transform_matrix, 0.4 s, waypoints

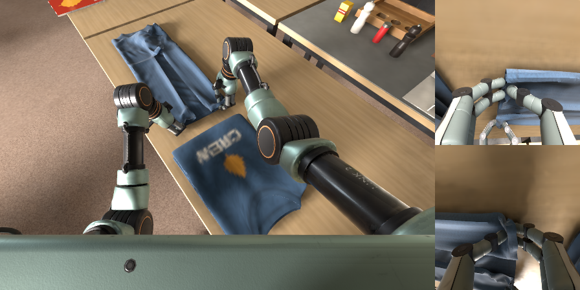R 650 -11 795, 4 19 -98, -81 -57 -14, 4, tips 0 -8 139, 12 13 142, -12 12 142. L 545 143 798, 30 -29 -91, 79 61 6, 2, tips 0 7 138, 12 -12 142, -12 -11 142. Base. Head 0 60. Camera 120 1 1396, 49 0 -87, 0 -100 0
right matrix: 0.584 -0.811 0.037 0.650 -0.800 -0.568 0.193 -0.011 -0.135 -0.142 -0.981 0.795; gripper: 0.004; thumb: 0.000 -0.008 0.139; index: 0.012 0.013 0.142; middle: -0.012 0.012 0.142
left matrix: -0.540 0.787 0.298 0.545 0.736 0.613 -0.286 0.143 -0.408 0.065 -0.911 0.798; gripper: 0.002; thumb: 0.000 0.007 0.138; index: 0.012 -0.012 0.142; middle: -0.012 -0.011 0.142
base: 0.000 0.000 0.000
head: 0.000 1.050

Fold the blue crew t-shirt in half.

right matrix: 0.585 -0.810 0.039 0.651 -0.799 -0.568 0.196 -0.010 -0.137 -0.146 -0.980 0.794; gripper: 0.002; thumb: 0.000 -0.009 0.142; index: 0.012 0.011 0.144; middle: -0.012 0.009 0.143
left matrix: -0.538 0.787 0.302 0.546 0.737 0.613 -0.285 0.144 -0.409 0.069 -0.910 0.797; gripper: 0.007; thumb: 0.000 0.012 0.143; index: 0.012 -0.013 0.145; middle: -0.012 -0.012 0.144
head: 0.000 1.049
